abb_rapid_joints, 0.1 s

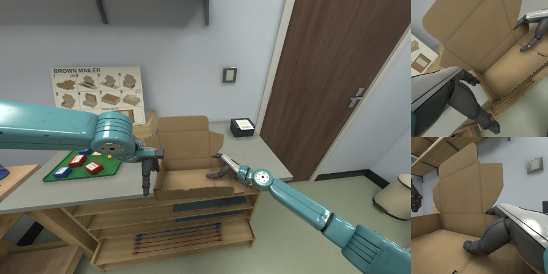R joints 39 36 -45 89 109 -15 -15, 581 -78 901, 16 85 -50, 89 9 44, 54, tips 24 17 124, 21 85 125, 4 86 125. L joints 129 32 -121 115 82 -61 81, 482 125 988, -21 1 -98, -98 4 21, 96, tips 15 12 123, 21 -101 126, 4 -106 126. Torso joints 276. Base. Head -7 34. Camera 167 -11 1350, 82 -11 -56, -13 -99 0
T_ROB_R: MoveAbsJ [39.0,35.6,-44.7,88.8,108.6,-15.3,-15.3], vmax, fine, tool0;
T_ROB_R: g_MoveTo 53.6;
T_ROB_R: Set_thumb [23.9,16.6,124.2];
T_ROB_R: Set_index [21.0,84.7,124.7];
T_ROB_R: Set_middle [4.1,85.6,125.1];
T_ROB_L: MoveAbsJ [129.1,32.3,-121.5,114.6,82.1,-61.3,80.9], vmax, fine, tool0;
T_ROB_L: g_MoveTo 96.0;
T_ROB_L: Set_thumb [15.1,12.0,123.1];
T_ROB_L: Set_index [21.3,-101.1,125.7];
T_ROB_L: Set_middle [4.5,-106.1,125.5];
Set_torso [276.3];
Set_base [0.0,0.0,0.0];
Set_head [-7.3,34.1];

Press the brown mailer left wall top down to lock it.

T_ROB_R: MoveAbsJ [37.7,34.6,-43.9,87.9,109.2,-16.4,-17.6], vmax, fine, tool0;
T_ROB_R: g_MoveTo 63.4;
T_ROB_R: Set_thumb [15.1,6.5,124.6];
T_ROB_R: Set_index [20.7,82.9,124.9];
T_ROB_R: Set_middle [4.1,85.3,125.1];
T_ROB_L: MoveAbsJ [129.1,32.3,-121.4,114.4,82.1,-61.3,80.7], vmax, fine, tool0;
T_ROB_L: Set_thumb [15.1,11.9,123.2];
T_ROB_L: Set_index [21.4,-104.9,124.3];
T_ROB_L: Set_middle [4.5,-106.4,125.5];
